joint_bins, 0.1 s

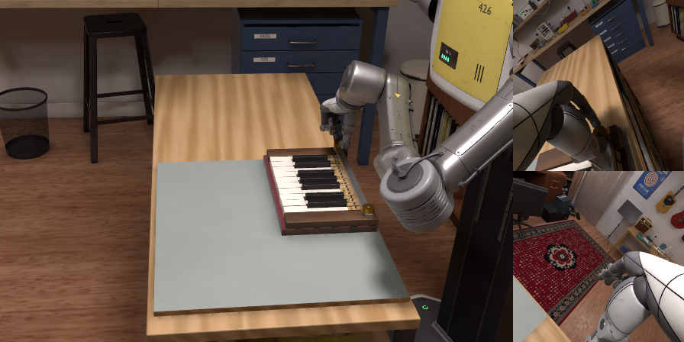R joints 92 70 -31 81 -103 110 -153, 596 -317 592, 0 0 -100, 100 0 0, 104, tips 9 -10 133, 25 112 135, 7 113 135, -11 113 131. L joints 54 17 -82 129 40 -69 26, 314 -165 66, -1 0 -100, 4 100 0, 8, tips 17 -34 122, 18 -67 123, 7 -48 69, -11 -46 62. Torso joints 785. Camera 1038 1061 810, -33 -79 -51, -93 37 3

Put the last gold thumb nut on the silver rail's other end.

128 128 128 128 128 128 128 255 128 128 128 128 128 128 128 128 128 128 128 128 146 128 126 118 173 144 76 0 128 127 128 128 129 127 128 128 128 128 127 127 128
